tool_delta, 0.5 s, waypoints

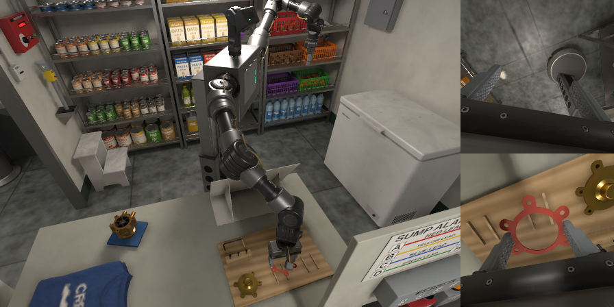R 168 924 470, 0 100 0, -98 0 -18, 79. L 491 541 1592, 0 100 0, -35 0 -94, 110. Base. Camera 1023, -2 63 78, 100 4 0

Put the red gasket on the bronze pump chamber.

R465474452500499429490 L501500500 B500500500
